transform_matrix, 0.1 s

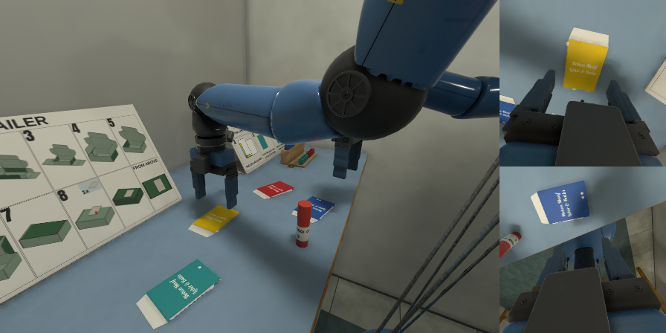R 312 -62 118, 0 0 -100, 0 -100 0, 60. L 523 175 60, 0 0 -100, 98 21 0, 85. Base. Camera 126 468 321, 65 -68 -35, -73 -69 -2
right matrix: 1.000 0.000 -0.001 0.312 0.000 -1.000 0.003 -0.062 -0.001 -0.003 -1.000 0.118; gripper: 0.060
left matrix: -0.214 0.977 -0.002 0.523 0.977 0.214 0.002 0.175 0.002 -0.002 -1.000 0.060; gripper: 0.085
base: 0.000 0.000 0.000

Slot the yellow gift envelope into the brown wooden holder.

right matrix: 1.000 0.000 -0.001 0.311 0.000 -1.000 0.005 -0.062 -0.001 -0.005 -1.000 0.118
left matrix: -0.210 0.978 0.002 0.522 0.978 0.210 0.001 0.174 0.000 0.002 -1.000 0.060
